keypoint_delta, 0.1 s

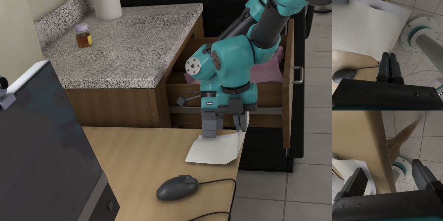R 45 713 1174, -12 88 -46, 22 48 85, 94. L 114 608 1024, 8 100 -3, 96 -8 -25, 2. Camera 1452, -6 47 88, 99 13 0

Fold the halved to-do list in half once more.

R500502499500502501501500502 L463498511534491490544496488
